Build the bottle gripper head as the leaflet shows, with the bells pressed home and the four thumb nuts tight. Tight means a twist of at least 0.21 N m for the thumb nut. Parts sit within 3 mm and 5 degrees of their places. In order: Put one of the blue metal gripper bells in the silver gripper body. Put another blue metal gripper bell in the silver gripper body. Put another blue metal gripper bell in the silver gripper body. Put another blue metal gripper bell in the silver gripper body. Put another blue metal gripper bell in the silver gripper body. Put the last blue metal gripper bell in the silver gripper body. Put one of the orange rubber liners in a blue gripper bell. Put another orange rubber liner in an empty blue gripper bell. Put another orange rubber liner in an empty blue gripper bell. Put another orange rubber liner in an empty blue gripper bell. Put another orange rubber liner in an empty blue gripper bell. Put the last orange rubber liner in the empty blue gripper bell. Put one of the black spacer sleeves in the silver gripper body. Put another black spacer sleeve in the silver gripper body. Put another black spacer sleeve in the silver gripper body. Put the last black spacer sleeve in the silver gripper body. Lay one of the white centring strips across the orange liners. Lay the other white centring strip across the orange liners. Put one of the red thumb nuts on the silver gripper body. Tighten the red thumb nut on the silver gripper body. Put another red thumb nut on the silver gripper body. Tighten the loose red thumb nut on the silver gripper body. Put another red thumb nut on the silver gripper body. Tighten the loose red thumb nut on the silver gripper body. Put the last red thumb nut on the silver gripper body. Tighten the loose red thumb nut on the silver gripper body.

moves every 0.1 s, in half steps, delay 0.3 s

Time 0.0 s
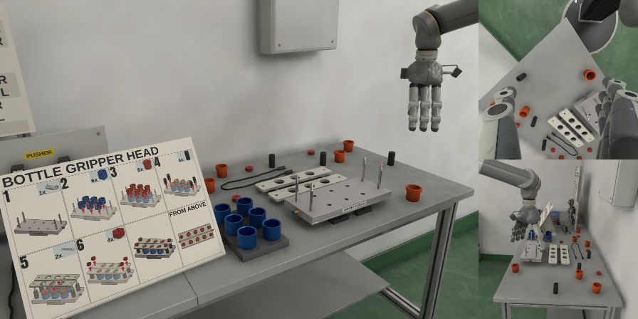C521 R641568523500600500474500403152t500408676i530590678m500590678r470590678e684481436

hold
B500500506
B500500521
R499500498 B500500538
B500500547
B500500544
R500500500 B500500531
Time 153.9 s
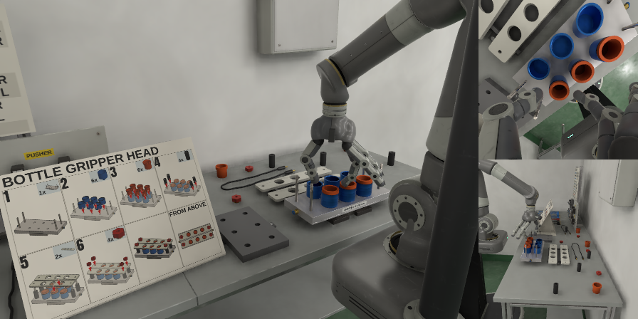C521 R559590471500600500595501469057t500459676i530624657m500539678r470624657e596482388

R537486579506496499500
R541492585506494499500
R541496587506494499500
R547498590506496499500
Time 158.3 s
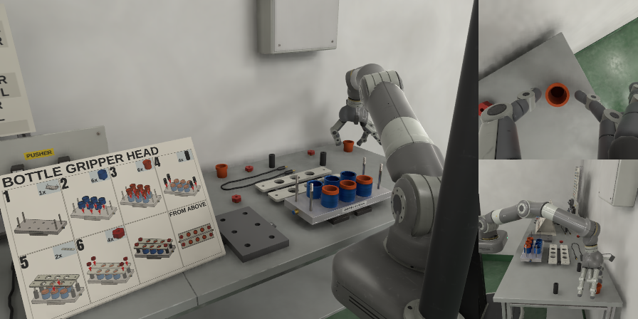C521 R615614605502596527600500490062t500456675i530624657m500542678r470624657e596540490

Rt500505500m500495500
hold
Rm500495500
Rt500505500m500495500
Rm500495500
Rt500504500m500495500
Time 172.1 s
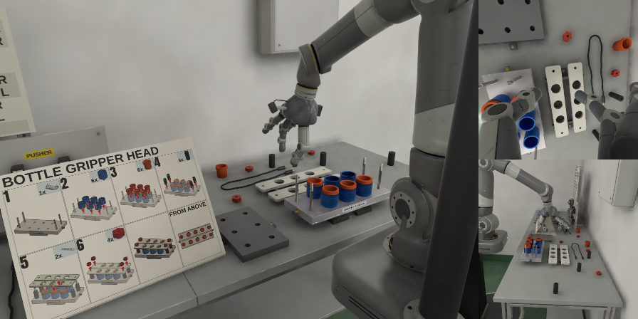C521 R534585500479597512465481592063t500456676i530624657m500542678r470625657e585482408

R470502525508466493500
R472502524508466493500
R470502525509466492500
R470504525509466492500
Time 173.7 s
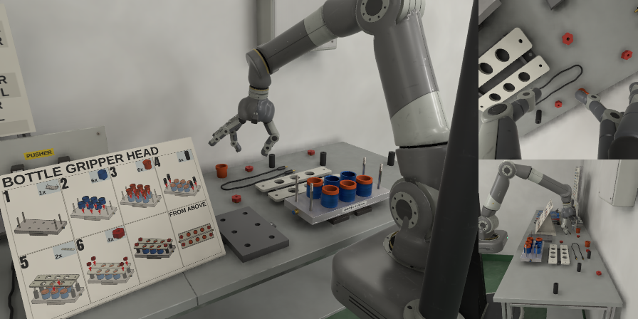C521 R507588523488598515401487508063t500456676i530624657m500542678r470625657e573491440

R463518535506466492500
R458524544505466494500
R455530551504466495500
R456538554504468495500
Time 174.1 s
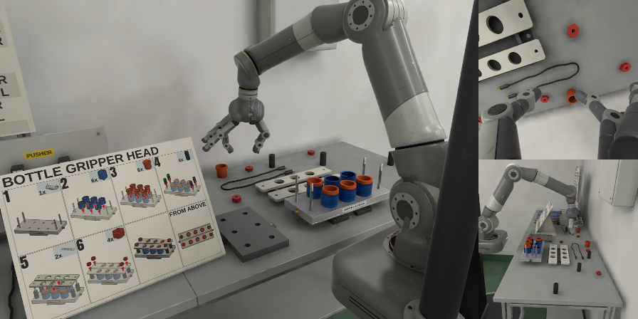C521 R500590530490598516402493481063t500456676i530624657m500542678r470625657e568496448

R460544552505472496500
R464544546504478498500
R473538535503486500500
R482532527503492500500
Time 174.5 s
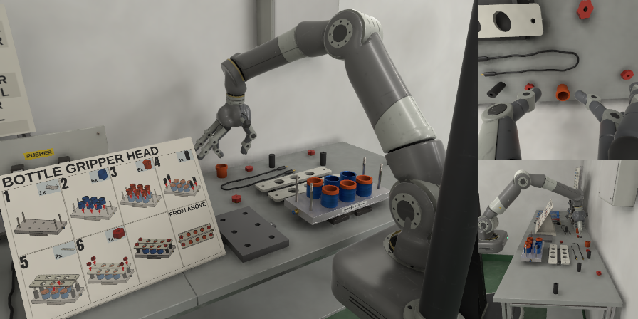C521 R490597541491598516410499457063t500456676i530624657m500542678r470625657e561508461

R489522517
R493514509
R496506505
hold
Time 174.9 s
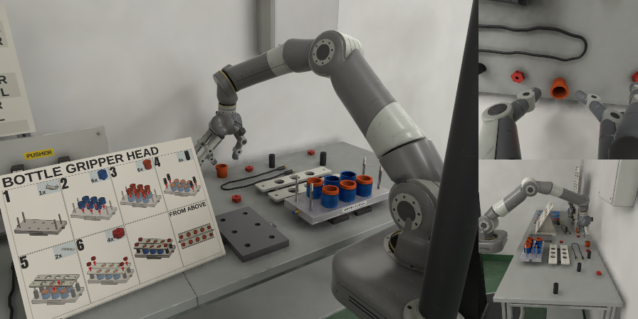C521 R485606548491598516415500448063t500456676i530624657m500542678r470625657e556515467

hold
hold
R498506503
R495514506
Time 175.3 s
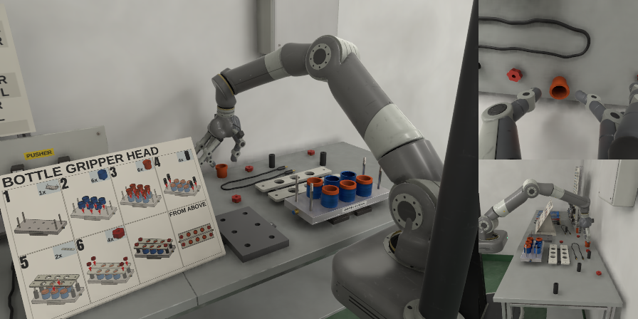C521 R484607549490598516415500448063t500456676i530624657m500542678r470625657e556516467

R491522511
R490524513
R494524508
R498518503
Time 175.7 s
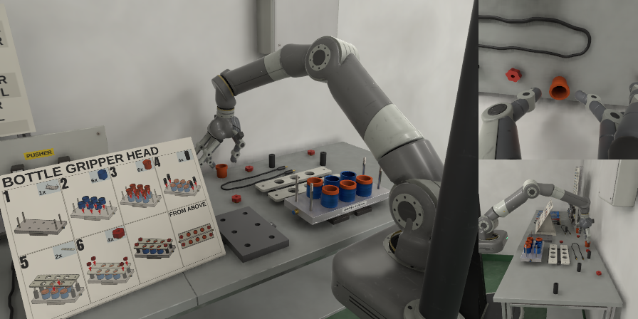C521 R483609550490598516415500448063t500456676i530624657m500542678r470625657e555518469

R499510502
R499506502
hold
R500500500
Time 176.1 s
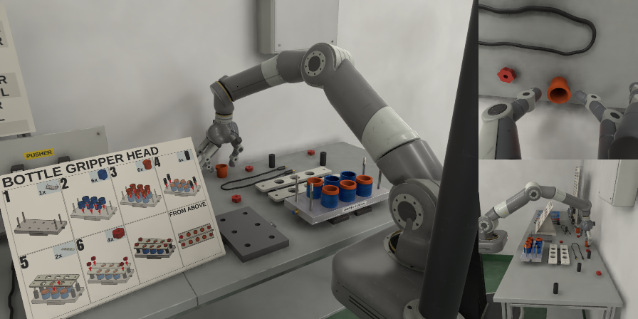C521 R482613552490598516415500448063t500456676i530624657m500542678r470625657e554521470

hold
R500500500
Rt500504500m500496500
Rt500505500m500495500
Rt500505500
Rt500505500m500495500
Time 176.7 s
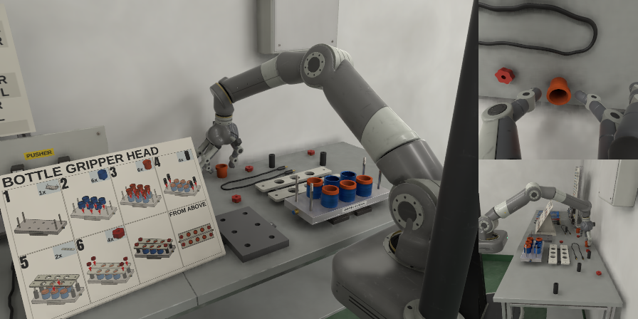C521 R482614552490598516415500448060t500457676i530624657m500541678r470625657e553521470

Rt500505500m500495500
Rt500505500
Rt500505500m500496500
Rt500505500m500496500
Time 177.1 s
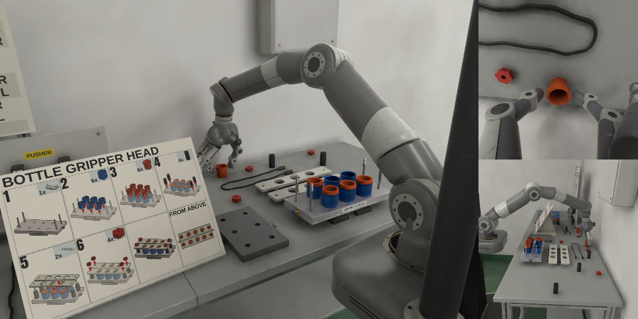C521 R482614552490598516415500448050t500462676i530624657m500536678r470625657e553521470

Rt500505500m500496500
Rt500505500m500501500
Rt500503499i500499501m500495499
Rt500506498i500496504m500489497r500496503
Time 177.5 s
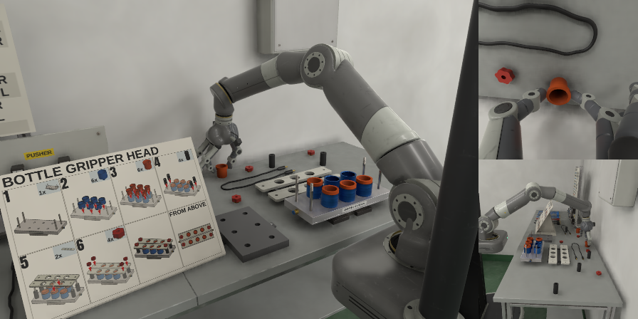C521 R482614552490598516415500448041t500467676i530624657m500532678r470625657e553521470

Rt500508497i500493506m500483495r500492507
Ri500492506m500485496
Rt500509497i500492506m500485496r500492506
Ri500492506r500492506
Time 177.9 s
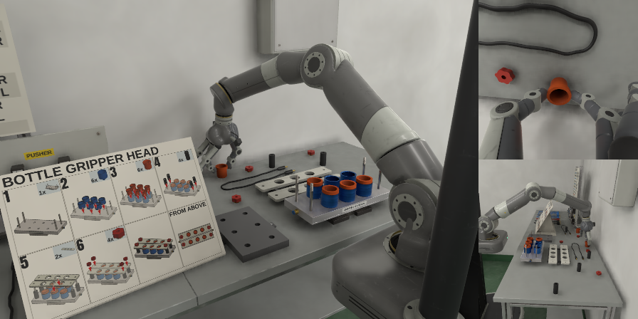C521 R482614552490598516415500448039t500468676i530621660m500531677r470621660e553521470

Ri500492505r500492506
Rt500509498i500492505r500492505
R501494498i500492505r500495504
R502490497i500492505
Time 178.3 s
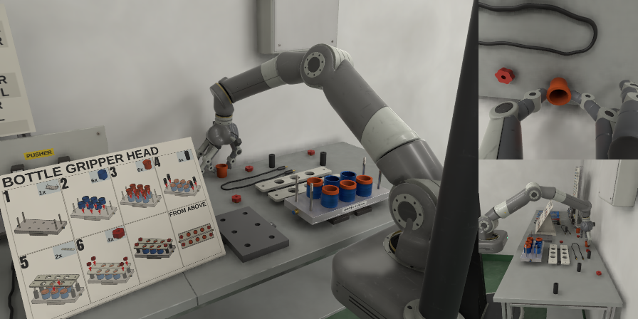C521 R482614552490598516415500448039t500469675i530611667m500531677r470612668e553521470

R504480495i500492505r500497502
R509474492500502500500i500492504r500498501
R521466483500504500500
R531460476500506500500
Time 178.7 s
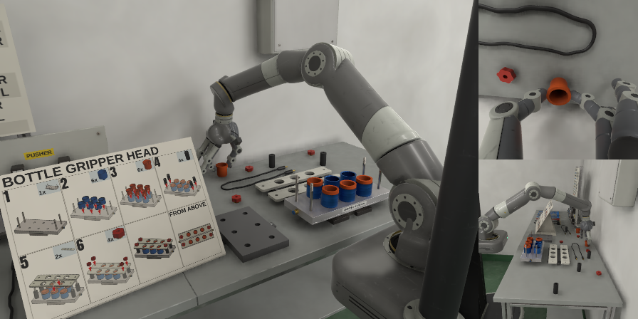C521 R482612551490598517415500448039t500468676i530601673m500531677r470606671e554520469

R543454467497510500500i500498501r500498501
R551454461497512500500
R559454460497514500500
R563456458497516500500r500497501
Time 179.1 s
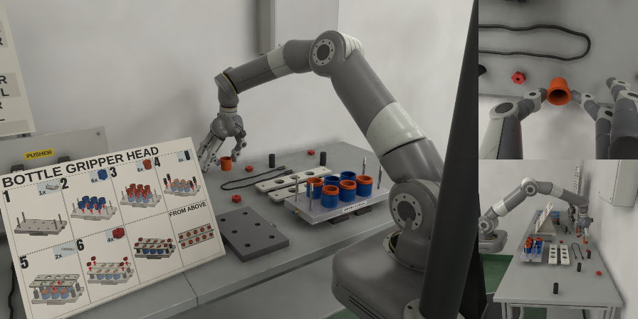C521 R488603546491598517412500452039t500468676i530596676m500531677r470604672e559511464

R570462458498518499500
R574470456498520499500r500497501
R577478453498520499500r500496502
R578482452497522498500
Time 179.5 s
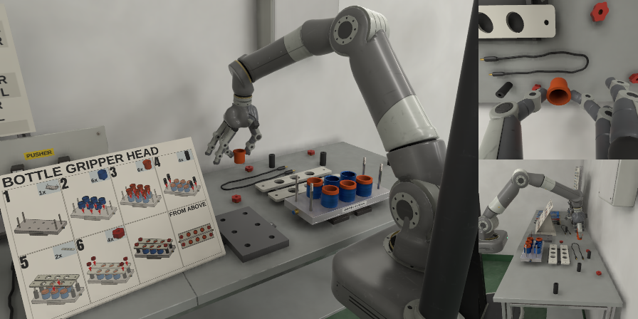C521 R502594537492598517407499463039t500468676i530595676m500531677r470600674e569499452

R575482449497522498500r500496502
R575482449498522499500
R578482449498524499500
R580484448498524499500
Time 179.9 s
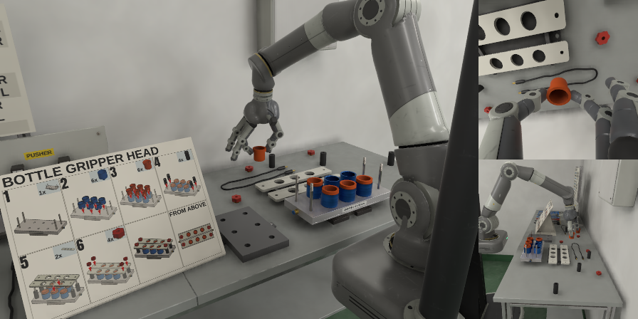C521 R519590527495598518402499479039t500468676i530595676m500531677r470597676e576489437

R578482449498522499500
R579480450498522499500
R578480449498522499500
R576484448498522499500
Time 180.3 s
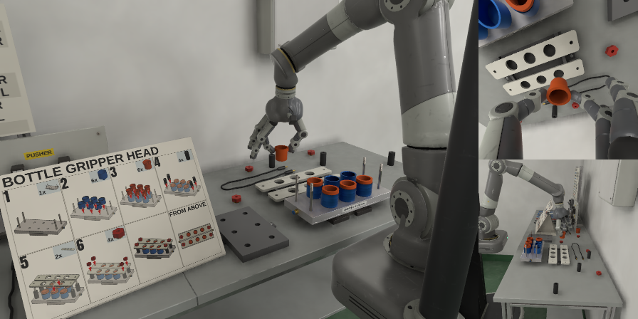C521 R537586515498598519400499496039t500468676i530595676m500531677r470595676e582484421

R573490445498522499500
R567496443498522499500
R559504444498520499500
R549512447498518499500
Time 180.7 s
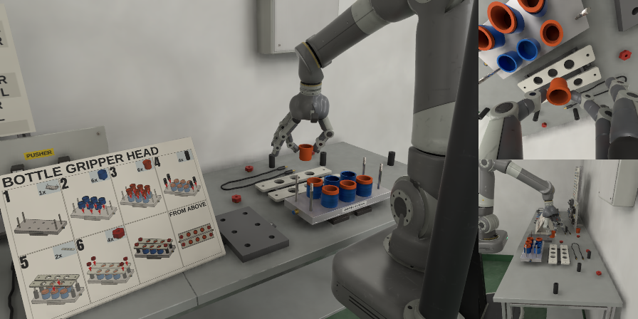C521 R554583504501598519401498513039t500468676i530595676m500531677r470595676e586481403

R539516457498514499500
R529518466498510499500
R516522479
R509524489498502499500
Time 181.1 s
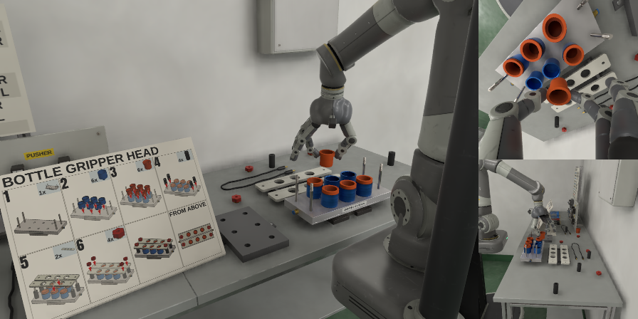C521 R565585492503598519403498526039t500468676i530595676m500531677r470595676e588482390

R504520495
R500514500
R500510500
R500506500
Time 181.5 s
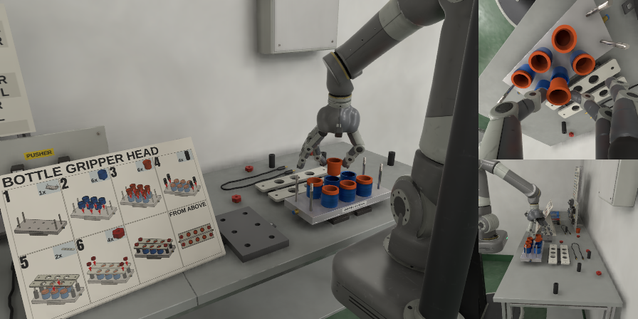C521 R568589489504598518404499529039t500468676i530595676m500531677r470595676e589482389

R500502500
hold
hold
R500500500
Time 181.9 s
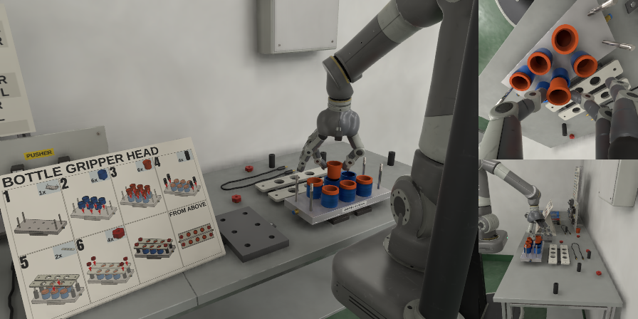C521 R567591489504598518404499529039t500468676i530595676m500531677r470595676e588482390

R500502500
R499504502
R496504502
R496504502501500498500
R497502500
R497502500
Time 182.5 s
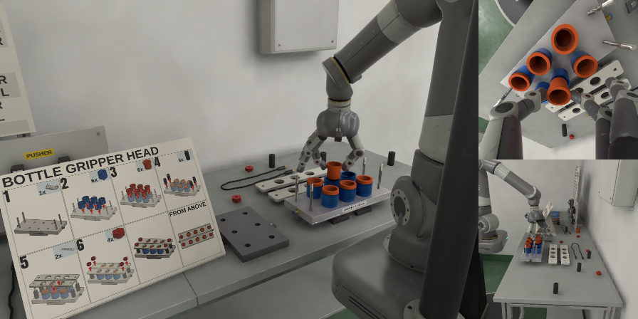C521 R567592489504598518404499529039t500468676i530595676m500531677r470595676e588482391

hold
hold
hold
R500500500
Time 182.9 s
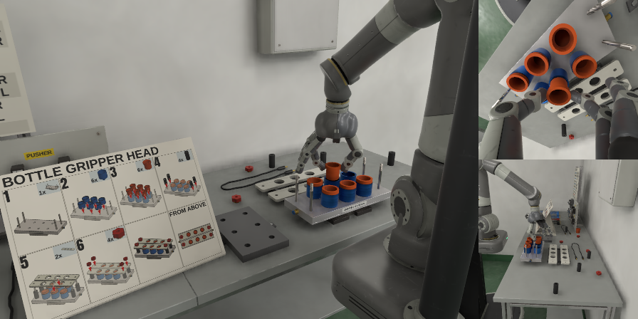C521 R567592490505598518404500529039t500468676i530595676m500531677r470595676e588482391

R502502501
R502506501
R500508500
R500508500
R500508500
R502506501
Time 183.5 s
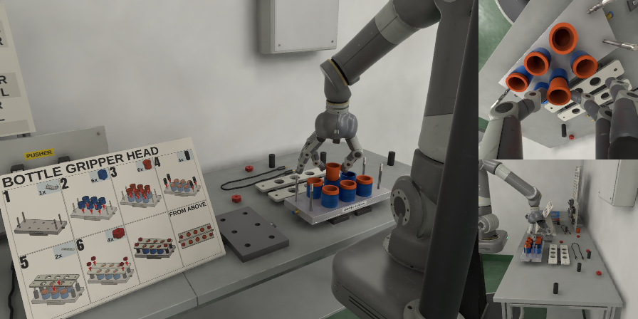C521 R567593490505598518404500529039t500468676i530595676m500531677r470595676e588482392

R500504500
hold
hold
hold
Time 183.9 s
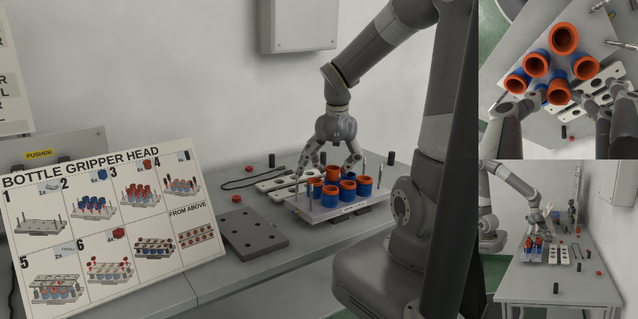C521 R567595490505598518404500529039t500468676i530595676m500531677r470595676e588481393

R500502500
R500504500
R500508500
R501512498
R500512500
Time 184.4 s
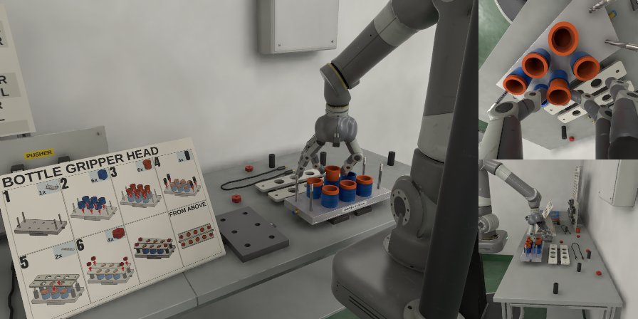C521 R567595490505598518404500529039t500468676i530595676m500531677r470595676e588481393

R498508499
R498504499
hold
hold
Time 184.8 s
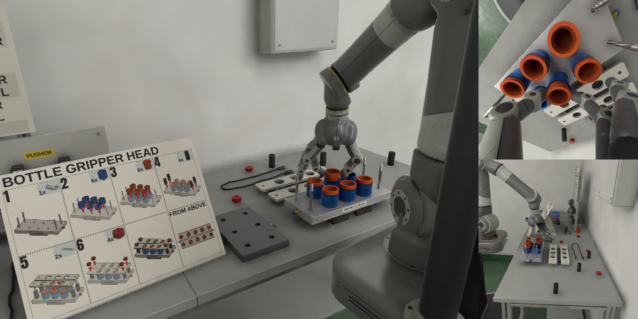C521 R567598490505598518404500529039t500468676i530595676m500531677r470595676e588481394

R500502500
R500504500
R500508500
R500510500
R500508500
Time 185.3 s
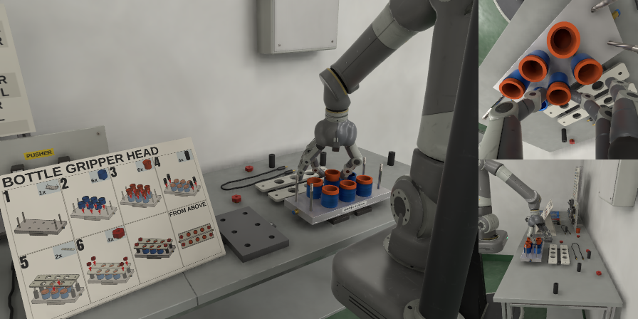C521 R567598490505598518404500529039t500468676i530595676m500531677r470595676e588481395

R499506502
hold
R500502500
hold
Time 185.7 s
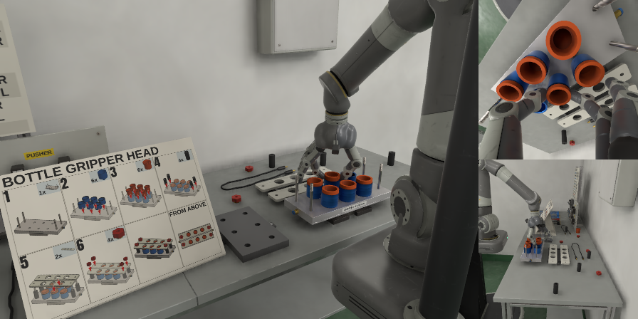C521 R566600490505598518404500529038t500469676i530595676m500530677r470595676e588481396

hold
Rt500507498m500489497
Rt500502499m500496499
Rt500499500m500501500
Rt500498500m500502500
Rt500497500m500503500
Rt500496500m500504500
Rt500492500i500514492m500507500r500514492
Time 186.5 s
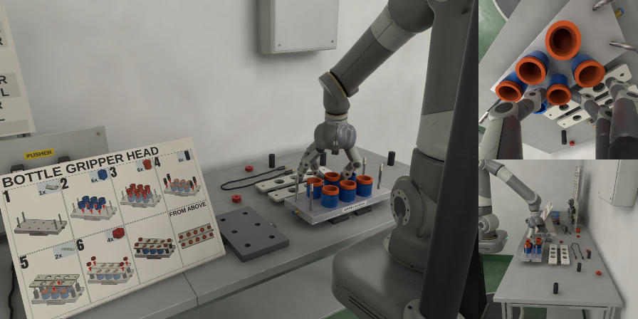C521 R566600490505598518404500529041t500467676i530595676m500532677r470595676e588481396

Ri500519489m500505500r500520488
Ri500520488r500520487
Ri500517488r500515489
Ri500511491r500511492
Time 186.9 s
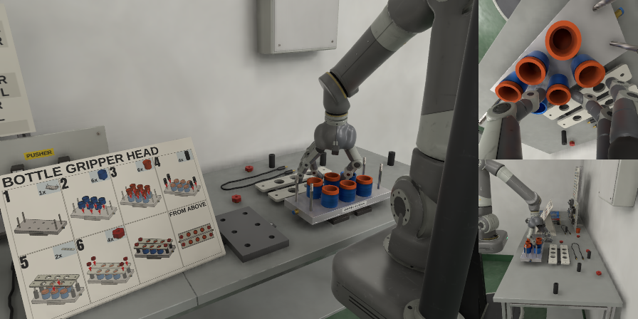C521 R566600490505598518404500529052t500462676i530602673m500537678r470602673e588481396

Ri500507494
Rr500504497
hold
Ri500501499
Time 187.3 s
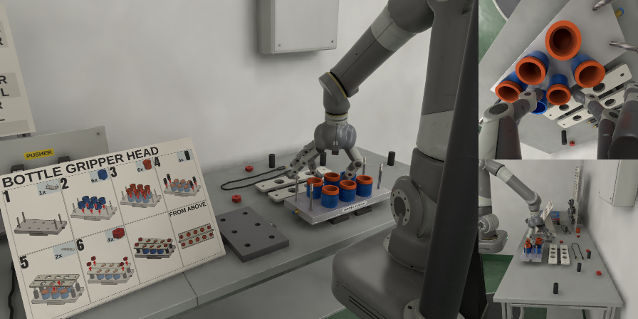C521 R566600490505598518404500529056t500459675i530622659m500539677r470623659e588481396

hold
R500490500e494490501
R500474500e494474501
R502460501e499462502
R500450500e500458497
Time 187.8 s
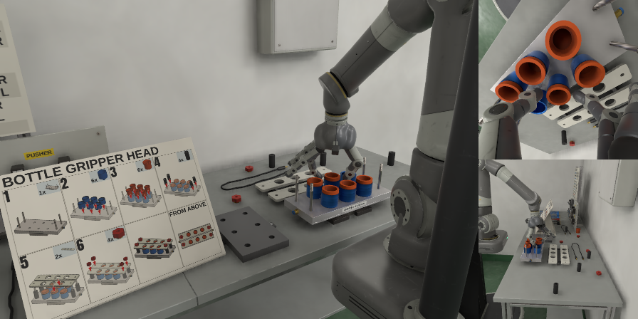C521 R566599490505598518404500529056t500459675i530624657m500539677r470624657e587481396

R500446500e499458494
R500454500e500458500
R502462501e499458504
R502472501e499458512
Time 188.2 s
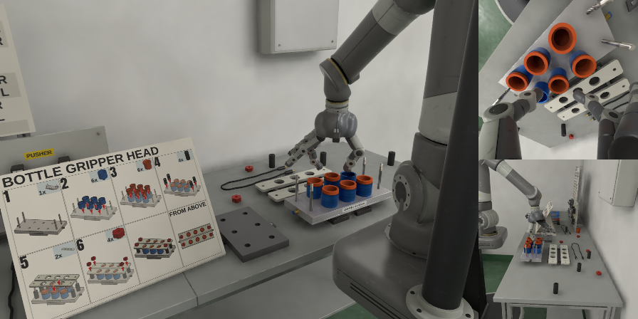C521 R566589490505598518404500529056t500459675i530624657m500539677r470624657e587472395

R500486500
hold
hold
hold
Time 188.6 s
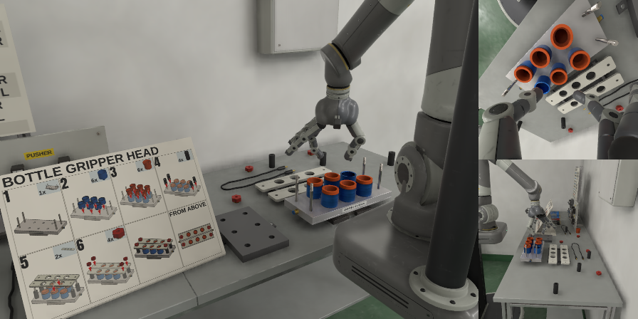C521 R566583490505598518404500529056t500459675i530624657m500539677r470624657e587463396

hold
R492500504497496500500
R481500508497492500500
R463502515497486500500
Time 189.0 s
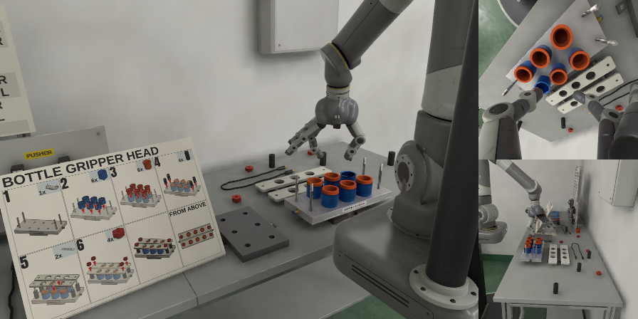C521 R566583490505598518404500529056t500459675i530624657m500539677r470624657e587464396

R448504518496478502500
R436504524493472502500
R428502528492468504500
R421502527494468505500
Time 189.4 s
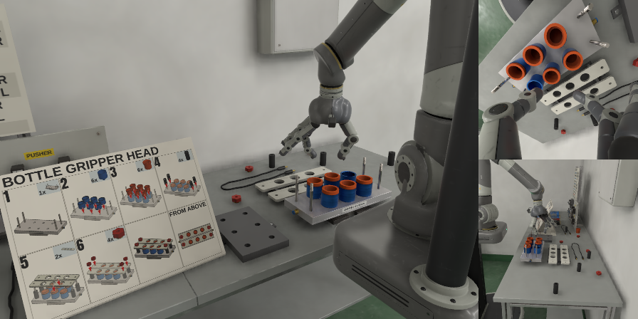C521 R559583493503599516402500518056t500459675i530624657m500539677r470624657e586464402

R419502526496468505500
R420502524496466505500
R422504526495466506500
R422502526497466508500
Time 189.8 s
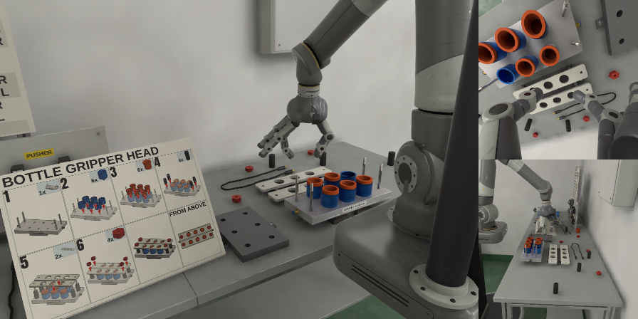C521 R542584498497599511400498494056t500459675i530624657m500539677r470624657e584465415

R422500528497468508500
R420498529498468509500
R417502529498466509500
R415502528498466509500
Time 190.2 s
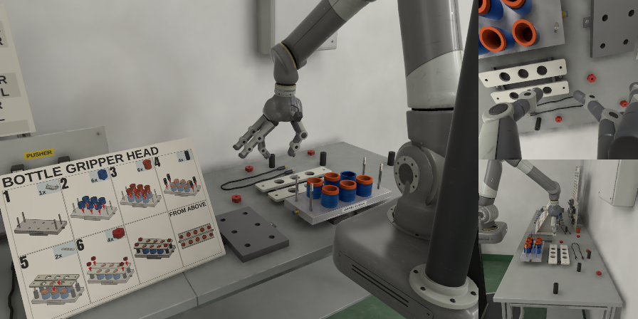C521 R524584504491599506405494468056t500459675i530624657m500539677r470624657e580468428

R417502529498468509500
R417504529501468508500
R417506529501468508500
R417504522501466511500
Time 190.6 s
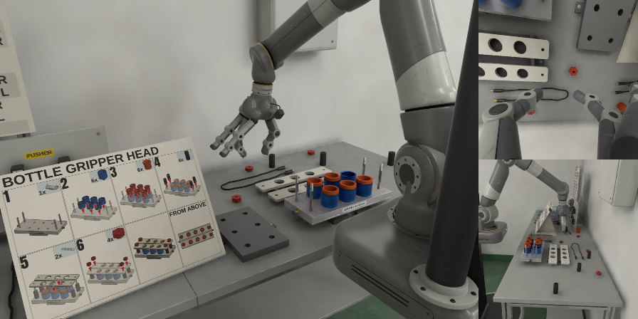C521 R505585510485599501417488445056t500459675i530624657m500539677r470624657e575474442

R419504516503466510500
R419504506505468509500
R414504497507468511500
R409504490508468509500
